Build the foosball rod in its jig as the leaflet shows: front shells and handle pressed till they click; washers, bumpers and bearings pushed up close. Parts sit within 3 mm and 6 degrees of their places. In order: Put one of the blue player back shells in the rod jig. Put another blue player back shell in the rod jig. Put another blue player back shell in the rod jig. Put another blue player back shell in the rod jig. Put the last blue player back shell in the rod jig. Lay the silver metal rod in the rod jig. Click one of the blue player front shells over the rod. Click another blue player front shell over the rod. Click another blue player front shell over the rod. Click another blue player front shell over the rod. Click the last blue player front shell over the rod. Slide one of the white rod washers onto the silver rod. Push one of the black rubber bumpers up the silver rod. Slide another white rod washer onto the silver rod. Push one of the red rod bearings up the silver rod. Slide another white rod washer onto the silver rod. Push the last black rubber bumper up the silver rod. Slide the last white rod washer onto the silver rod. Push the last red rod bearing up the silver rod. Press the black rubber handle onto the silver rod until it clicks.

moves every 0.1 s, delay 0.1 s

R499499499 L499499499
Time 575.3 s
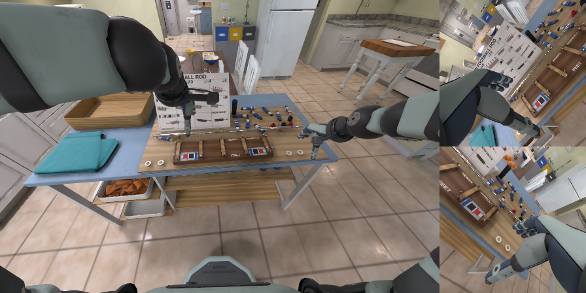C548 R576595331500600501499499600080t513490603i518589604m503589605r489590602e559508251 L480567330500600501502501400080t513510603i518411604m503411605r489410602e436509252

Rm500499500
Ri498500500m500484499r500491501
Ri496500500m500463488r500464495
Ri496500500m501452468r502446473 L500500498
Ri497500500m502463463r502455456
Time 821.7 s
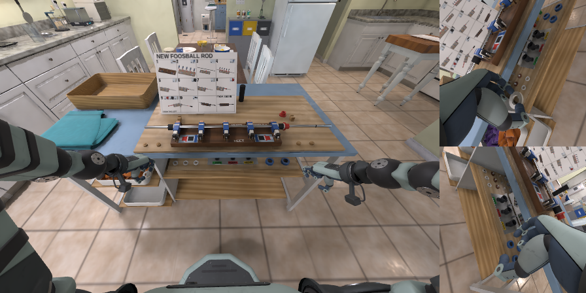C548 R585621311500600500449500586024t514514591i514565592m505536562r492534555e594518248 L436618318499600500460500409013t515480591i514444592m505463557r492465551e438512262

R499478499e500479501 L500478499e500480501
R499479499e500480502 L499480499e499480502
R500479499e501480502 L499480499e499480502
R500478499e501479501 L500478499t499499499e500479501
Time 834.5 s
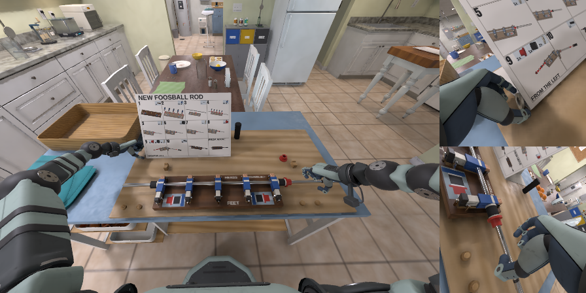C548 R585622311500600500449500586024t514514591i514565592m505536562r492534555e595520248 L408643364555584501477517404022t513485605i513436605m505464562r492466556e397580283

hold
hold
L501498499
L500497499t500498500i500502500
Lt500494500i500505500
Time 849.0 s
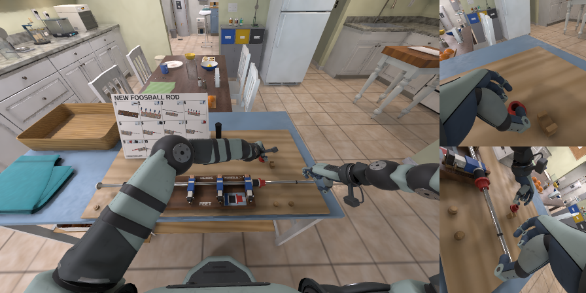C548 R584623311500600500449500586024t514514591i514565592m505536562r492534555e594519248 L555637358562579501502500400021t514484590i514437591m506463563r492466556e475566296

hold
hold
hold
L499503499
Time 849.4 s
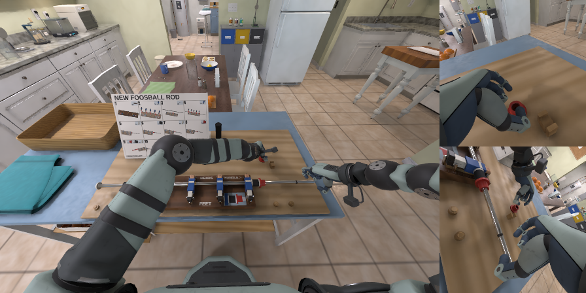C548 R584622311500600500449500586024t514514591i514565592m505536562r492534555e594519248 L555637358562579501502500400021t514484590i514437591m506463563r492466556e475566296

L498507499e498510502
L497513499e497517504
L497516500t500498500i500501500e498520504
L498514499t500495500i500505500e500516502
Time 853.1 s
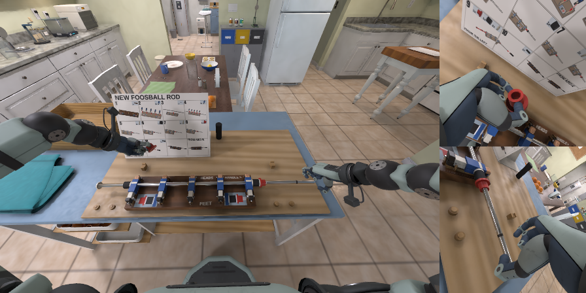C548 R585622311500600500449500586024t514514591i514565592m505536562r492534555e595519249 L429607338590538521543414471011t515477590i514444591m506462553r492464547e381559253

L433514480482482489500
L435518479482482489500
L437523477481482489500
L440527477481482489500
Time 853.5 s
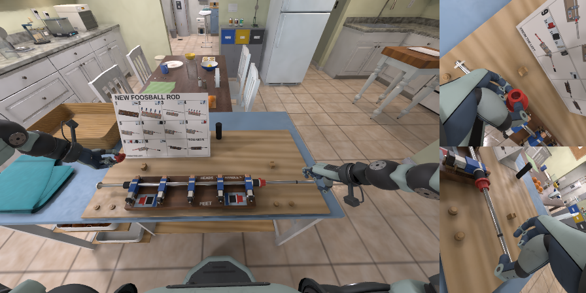C548 R585622311500600500449500586024t514514591i514565592m505536562r492534555e595519249 L404612331589531534533406501011t515477590i514444591m506462553r492464547e379562250

L444532477482482490500
L449537477483483490500
L459536479485485491500
L473531482487487493500
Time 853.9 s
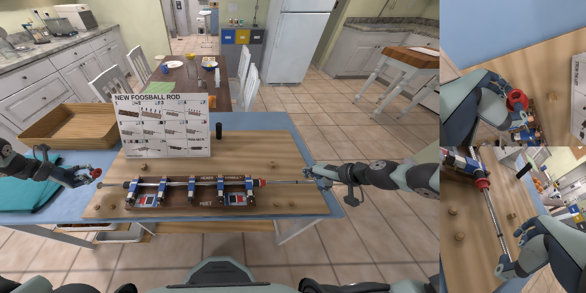C548 R585622311500600500449500586024t514514591i514565592m505536562r492534555e595519249 L379626322583528549512406533011t515477590i514444591m506462553r492464547e381564257

L486523486491491495500
L497512492495495497500
L501505496
hold
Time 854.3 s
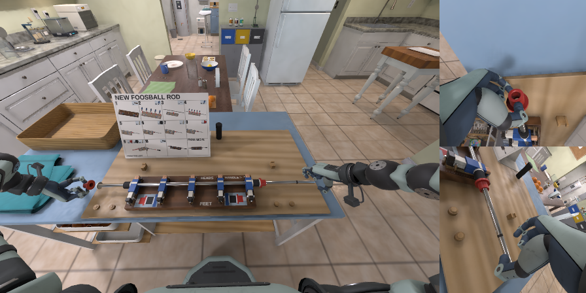C548 R585622311500600500449500586024t514514591i514565592m505536562r492534555e595519248 L372636317578529556499412547011t515477590i514444591m506462553r492464547e382570262

hold
hold
hold
L502499499
L503498499
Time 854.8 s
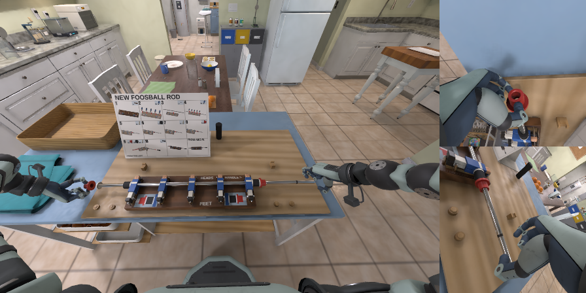C548 R585622311500600500449500586024t514514591i514565592m505536562r492534555e595519248 L372637317578529556499412547011t515477590i514444591m506462553r492464547e382570262

L503498499
hold
hold
hold
L503498498
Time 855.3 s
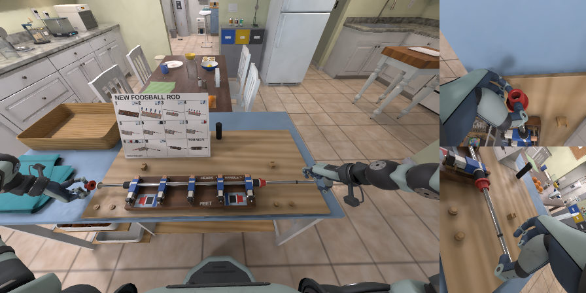C548 R585622311500600500449500586024t514514591i514565592m505536562r492534555e595519249 L372637317578529556499412547011t515477590i514444591m506462553r492464547e382570261

L506497498
L510497497500499501500
L514496497
L518497498
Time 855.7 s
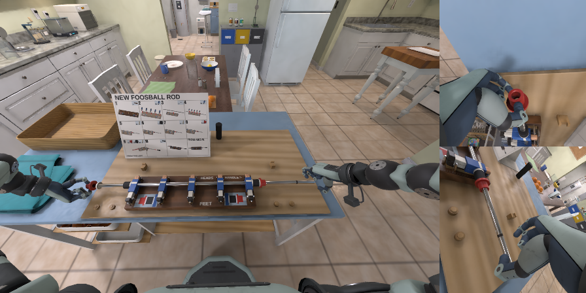C548 R585622311500600500449500586024t514514591i514565592m505536562r492534555e595519248 L376636316577529556499412547011t515477590i514444591m506462553r492464547e380570256

L522498499
L531499499
L538499500
L542498500
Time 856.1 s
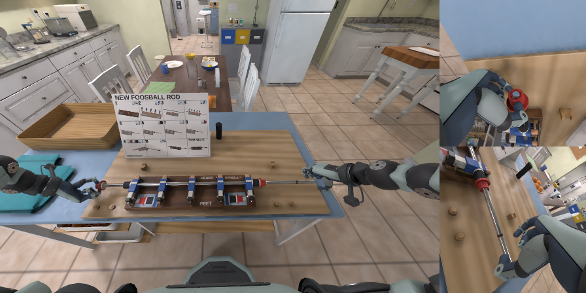C548 R585622311500600500449500586024t514514591i514565592m505536562r492534555e595519249 L388636316577530556499412547011t515477590i514444591m506462553r492464547e376573246

L543498500
L536498499
L525499499
L516499499
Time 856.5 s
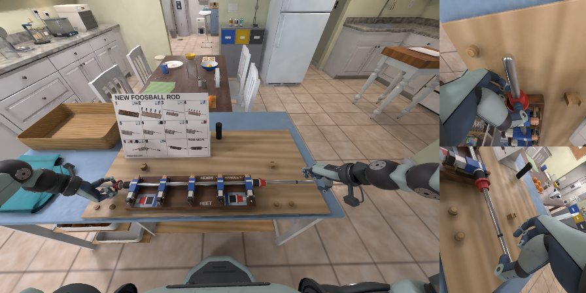C548 R585622311500600500449500586024t514514591i514565592m505536562r492534555e595519249 L403636317577530557499412547010t515477590i514444591m506462553r492464547e375576240

L510499499
hold
Lt501493498i501506498r500499499
hold
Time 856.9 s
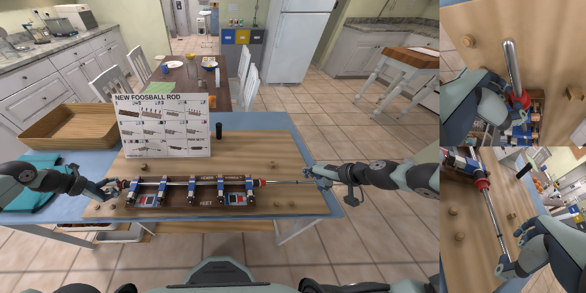C548 R585622311500600500449500586024t514514591i514565592m505536562r492534555e595519249 L405635317577529557499412547008t515475590i515447590m506462553r492464547e375576240

hold
Ri500501502 Lt501493498i501507498
Rt500497506i499506508
Rt502488512i499515512
Rt500480512i499519510 Lt501492498
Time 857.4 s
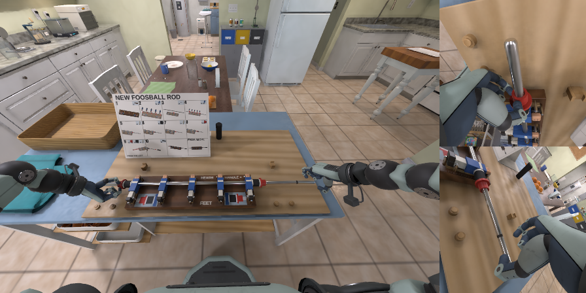C548 R585622311500600500449500586028t514512594i513569597m505536562r492534555e595520249 L405635317577529557499412547006t514474590i515448590m506462553r492463546e375576240

Rt500479507 Lt501492497
Rt499487502 Li501506498
Rt499495500i501504500 Li501506498
Rt499498499
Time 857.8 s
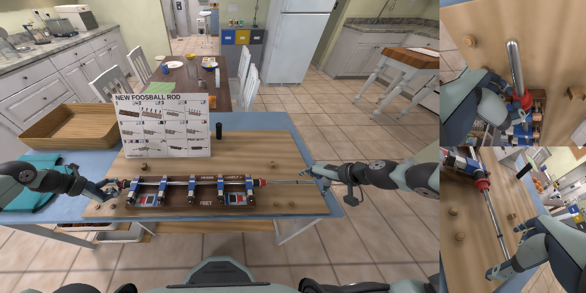C548 R585622311500600500449500586058t514491604i512586604m505536562r492534555e595520250 L405635317577529557499412547004t514472589i515449590m506462553r492463546e374576240

Li501506498
hold
L502500503
Lt502498501i500503499
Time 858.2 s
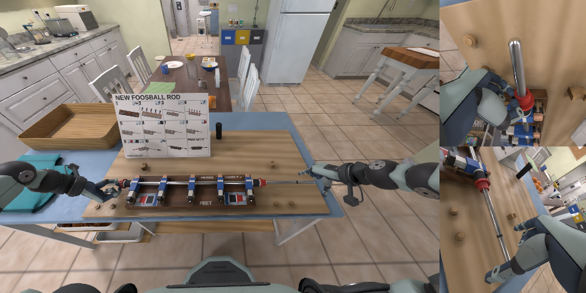C548 R585622311500600500449500586060t513490603i513589604m505536562r492534555e595520250 L405635317577529557499412547000t513469587i516452589m506462553r492463546e374576240

R497500504500501501500t499509502i499497501 L502500503501500500500t502500502i500501500m500500501r500501501
R491499510499504502500t499513502i499494502e489497514 L501500502t501507504i499494502m500501504r500501504
R482499520498507504500t500515501i500491501e475495530 Lt500515504i498485502m500502507r500501506
R469499533497511507500t500513500i500489500e471498537 L500500501t500516504i498483502m499500505r500500506
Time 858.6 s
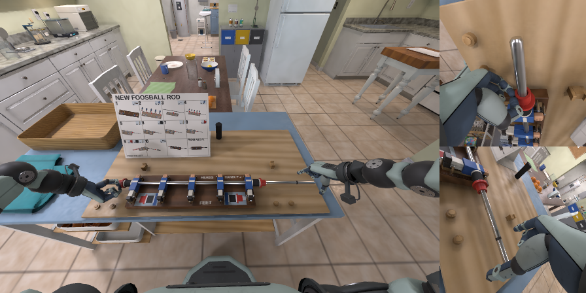C548 R583622313499600499451500587053t513496604i512586605m505536562r492534555e593519252 L405635317577529557499412547000t513468587i516452589m506462554r492464547e374577240

R459499542496515509500t500509500i500490500e475503535 L499499498t500514502m499500505r500501505
R454497546496517511500t500504500i500491500e477506532 L499496493m500500504
R451496548497518512500t500503500i500495500 L497493488t500504500r500501502
R450496549498519513500i500496500 L494490484501501501500
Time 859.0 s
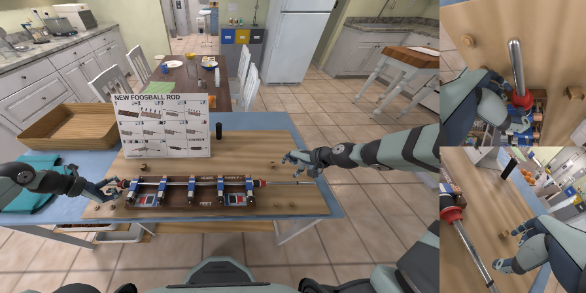C548 R564621332484599495472500596033t513508605i513572606m505536562r492534555e579521269 L405635315577529557499412547024t513486591i514435591m505464562r492466554e374578237

R450497550499519513500t500502500i500499500 L493487485503505503500
R451497550499519513500t500507500i500494500m500500499r500500499 L495483489506512506500
R452498549500519512500t500501500i500499500m500500501r500500501 L500480496510519510500
R452498550501519513500t500505500i500494500m500500499r500500499 L507478502514526513500
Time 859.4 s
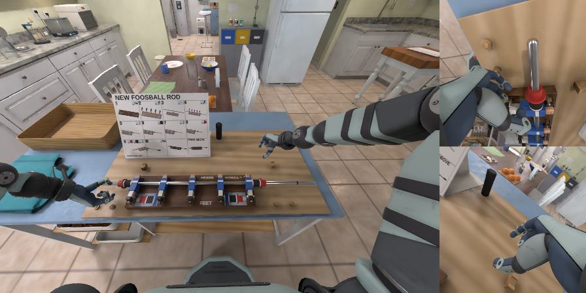C548 R545620351467594498495500600029t513511605i513569606m505536562r492534555e571525279 L402630310580530552506410542024t513486591i514435591m506464563r492466555e374579235

R452498549502518513500t500497500i500502500m500500501r500500501 L511478506517531515500
R451497549503519512500 L513480508518533517500
R451497548504519512500i500503500 L514482508518534517500e505476516
R451498548505519512500 L515484508518534517500e506472513
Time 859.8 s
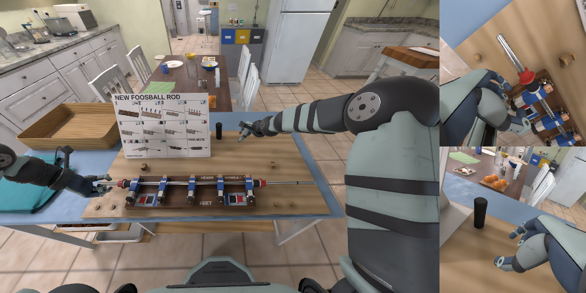C548 R520619375450586513525500597028t513511605i513568606m505536563r492534556e555538292 L407621311589542519542409506024t513486591i514435591m506464563r492466555e375570241

R458501543504517510500e468539520 L515485507519533517500e506474509
R467504534504514508500 L515488507518533516500
R479506523504510506500 L515490507518534516500
R489507512 L516492507519534517500
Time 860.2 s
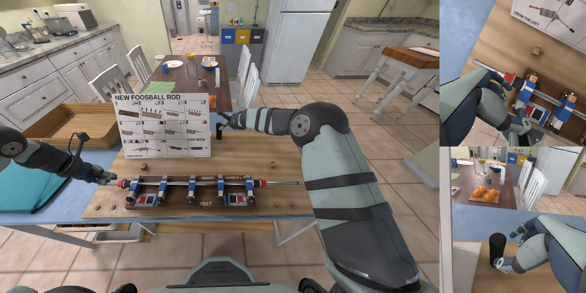C548 R504620391443578527544501590029t513510605i513569606m505536563r492534556e546549298 L412617314580559494554423464024t513486591i514435591m506464563r492466555e378562244

R497505504501502501500 L517494506519533517500
R500502500 L517496505518533516500
R501500499 L517499505518534516500e502497504
L517501505519533516500e500502502
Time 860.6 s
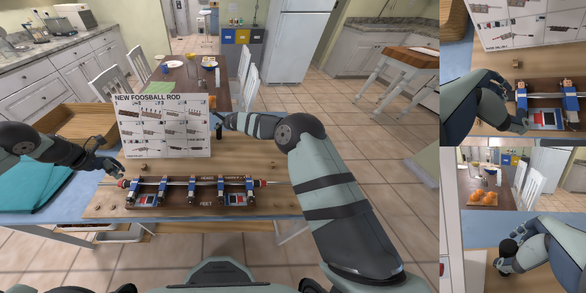C548 R500622395442575531548500588029t513510605i513569606m505536563r492534556e542555300 L418615317552583478537455419024t513486591i514435591m506464563r492466555e379558246

L517504505519534517500e500504503
L517506504519534517500
L516508503517532515500
L515510502516529514500
